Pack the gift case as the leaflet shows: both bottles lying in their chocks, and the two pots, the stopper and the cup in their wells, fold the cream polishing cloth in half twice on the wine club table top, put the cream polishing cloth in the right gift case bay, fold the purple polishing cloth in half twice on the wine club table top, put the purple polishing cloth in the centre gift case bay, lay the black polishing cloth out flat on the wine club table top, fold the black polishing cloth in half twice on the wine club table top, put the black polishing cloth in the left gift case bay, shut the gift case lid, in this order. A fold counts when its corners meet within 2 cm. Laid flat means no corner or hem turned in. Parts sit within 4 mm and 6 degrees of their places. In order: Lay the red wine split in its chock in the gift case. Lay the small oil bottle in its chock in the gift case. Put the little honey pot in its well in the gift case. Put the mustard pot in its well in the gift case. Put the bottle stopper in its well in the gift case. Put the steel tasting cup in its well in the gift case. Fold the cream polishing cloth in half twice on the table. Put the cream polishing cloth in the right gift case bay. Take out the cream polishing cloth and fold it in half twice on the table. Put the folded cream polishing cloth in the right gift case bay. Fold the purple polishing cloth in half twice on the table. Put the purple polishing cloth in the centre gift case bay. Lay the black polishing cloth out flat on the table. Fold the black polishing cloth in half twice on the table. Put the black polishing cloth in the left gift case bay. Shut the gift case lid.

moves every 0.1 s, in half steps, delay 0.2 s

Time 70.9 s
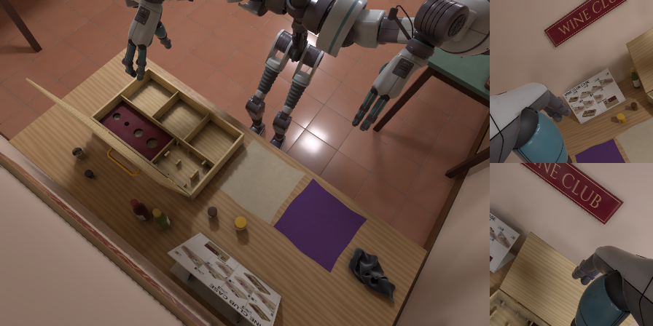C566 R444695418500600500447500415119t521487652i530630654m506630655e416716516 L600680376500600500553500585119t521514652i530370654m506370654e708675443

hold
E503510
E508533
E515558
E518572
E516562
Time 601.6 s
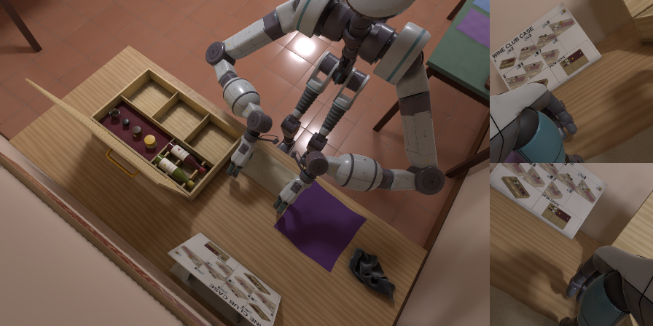C566 R518837388489598486440483422034t521531653i530585654m506586654e493805522 L567836350489598486559518579034t521469653i530414654m506415654e704788365

L501508502
R500504500 L500504500
hold
Rt500499500 L500504500
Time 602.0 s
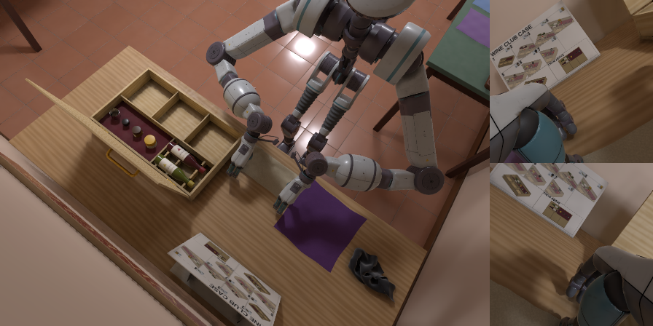C566 R518839388489598486440483422034t521531653i530585654m506586654e493806522 L567839350489598486559518579034t521469653i530414654m506415654e704789366

hold
R498502497 L498504497
R494502492t501498500 L494502492t501502501
R489502485 L489502485
R486502481 L485502479
R482500476 L482502476
R482500476500500500500t500500501 L482500476t500499500
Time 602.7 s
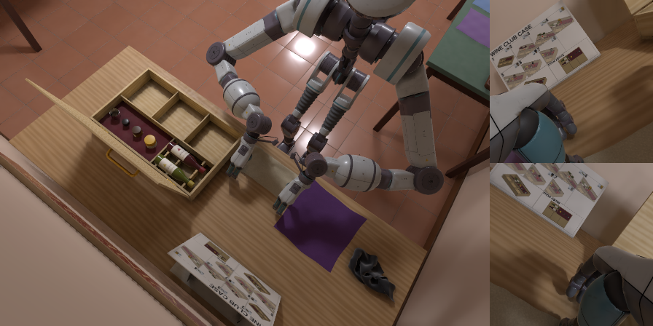C566 R517839387489599487440483422035t521530653i530585654m506586654e493806521 L566838349490598486559518579036t521471654i530414654m506415654e703789365

R482498476 L482500476
R482498476 L482498476t500498499
R481500477 L482498476
R481498477 L482498476
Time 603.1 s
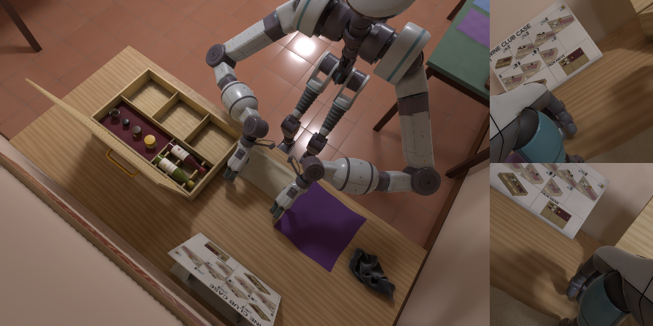C566 R514838382490599487440483421036t522529654i530585654m506586654e493806518 L562838344490598486559517579036t522471654i530414654m506415654e700790364

R485498479t500501499 L485500479
R488500484 L488500484
R493502490 L492502489
L496502495
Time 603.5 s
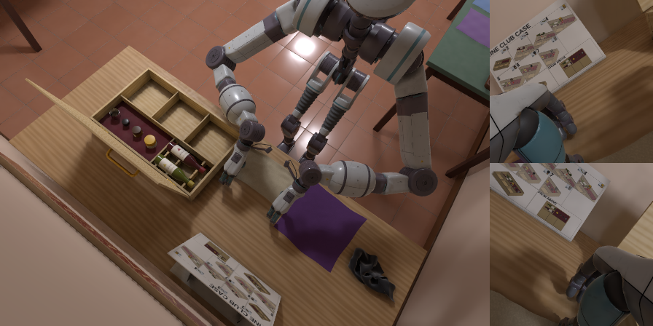C566 R510838378490599487440483421035t522530654i530585654m506586654e494805515 L559838340490598486559518579034t522469653i530414654m506415654e697790364

R499502498 L499502498
L500502500
R500504500 L500504500
R500502500
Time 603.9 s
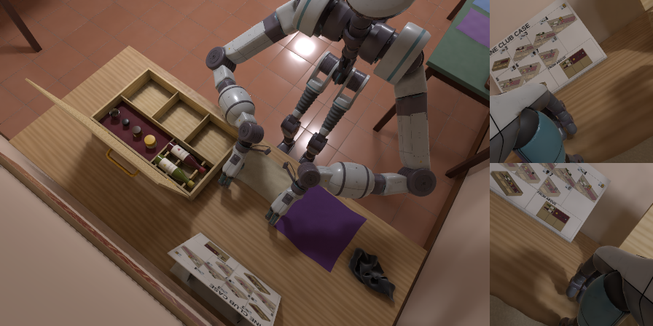C566 R509838376489599487440483421035t522531653i530585654m506586654e494805514 L558839338490598486559518579034t522469653i530414654m506415654e696790364

hold
Lt499501501
hold
R500498500 L499498498t500501500
R500490500t500504500i500497500m500498500 L499492498t500497500i500503500m500502500
R501484502502500499500t501513497i500492498m500495498 L501486502502500499500t501489497i500508498m500504499
R504480505t502525493i499484496m500491497 L505482506t502479495i500514497m500508498
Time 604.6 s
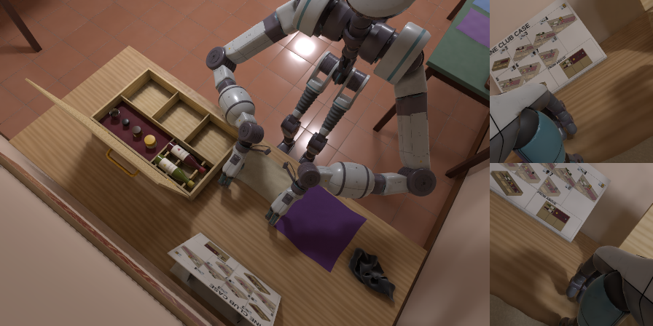C566 R509839376489599487440483421034t522531653i530585654m506586654e494805514 L558839338490598486559518579034t521468653i530414654m506415654e696790364

R510484510505500496500t499498501i500501501m500500501 L508484514505500496500t500501500i500499500m500500501
R516492518508500494500t499493503i500502502m500499502 L511492519508500494500t499505502i500498502m500501501
R518498521510500493500t498491504i500503503m500499502 L514496522510500493500t499507503i500498502m500502501
R518502521510500493500t500497501i500499500m500498500 L515500524510500493500i500502501m500505500
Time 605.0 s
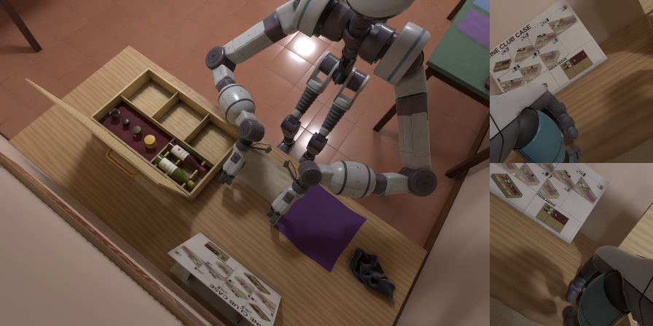C566 R510835378491599488440485421009t523548649i529574652m506579653e493804513 L559836340491599487559516579012t523454650i530425652m506420653e696789363

R518498521510500493500t501510498i500493498m500496499 L515500524510500493500t500497500i500505500m500505500
R518498521511500492500t500502500i500498500m500498500e494492502 L515500524511498492500t500498500i500501500m500501500
R517502523510500493500t500504500i500497500m500495500e494492505 L513504525510498493500t501489497i500507498m500503499
R515508524506500495500i500498501 L512506523506500495500t499500500i500502500m500501500
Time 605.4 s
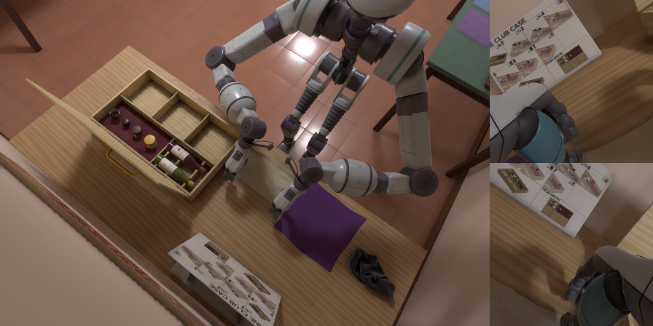C566 R514835382495600495440493421019t522539653i530577654m506579654e493804514 L562835344495600494560508580019t522462653i530422655m506423654e696788363

R515514521t500506499i500496499m500498499 L511514519504500495500t499499500i500503500m500503500
R509510513t500499500i500500501m500499500 L508510511t500496499i500503499m500502499
R505506506502500499500t500502500i500498500m500499500 L505508506502500499500t502479493i500513495m500507497
Rt501510497i500493498m500496499 Lt500501501i500500501m500501501
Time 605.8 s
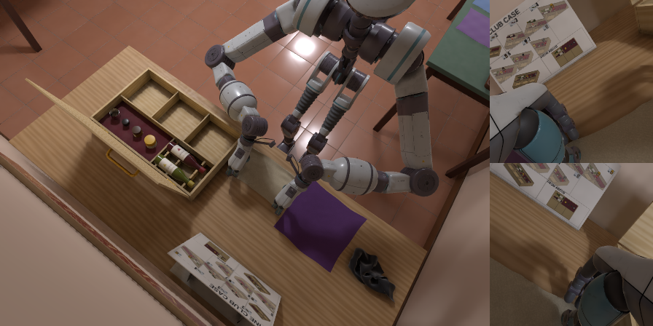C566 R517836387499600499440499420011t522543653i530573654m506574654e493804515 L565837349499600499560501580012t521458652i530426654m506425654e697788363

Rt500499500i500498499m501500500 Lt500501500i500500501m500500501
Rt499497501i500502500m500500501 Lt501493497i499506498m500503499
Lt500505502i500497501m500499501
Lm500498501
